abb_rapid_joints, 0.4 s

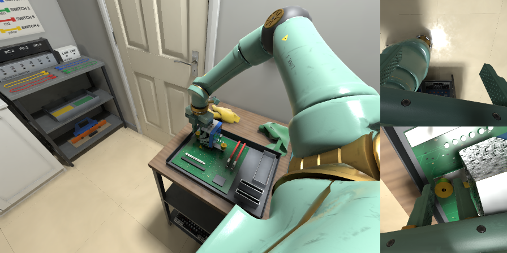R joints -56 133 17 91 -75 48 91, 466 -425 65, 0 0 -100, -100 -10 0, 28. L joints 53 127 -63 127 127 -80 -63, 222 520 218, 1 0 -100, 100 0 1, 110. Torso joints 344. Base. Head -43 43. Camera 124 -57 566, 53 -50 -68, -68 -73 0
T_ROB_R: MoveAbsJ [-55.6,132.6,17.2,91.1,-75.5,48.1,90.8], vmax, fine, tool0;
T_ROB_R: g_MoveTo 28.4;
T_ROB_L: MoveAbsJ [53.4,126.8,-63.1,127.0,127.1,-80.2,-63.4], vmax, fine, tool0;
T_ROB_L: g_MoveTo 110.0;
Set_torso [344.1];
Set_base [0.0,0.0,0.0];
Set_head [-43.1,42.9];

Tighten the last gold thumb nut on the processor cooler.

T_ROB_R: MoveAbsJ [-56.8,130.6,20.5,91.0,-79.5,50.8,40.6], vmax, fine, tool0;
T_ROB_L: MoveAbsJ [53.4,126.8,-63.2,127.0,127.1,-80.1,-63.4], vmax, fine, tool0;
